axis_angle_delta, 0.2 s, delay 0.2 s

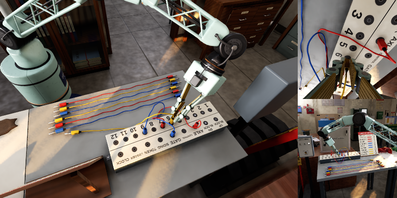R 638 -707 110, -49 -13 -86, 25 -97 0, 13. Base. Camera 362 -997 700, 27 56 -79, 93 -38 5

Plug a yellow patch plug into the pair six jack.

position: 0.1 0.0 -2.0; rotation: 0.50 -0.87 -0.01 0.6; gripper: 0.0
base: 0.0 0.0 0.0
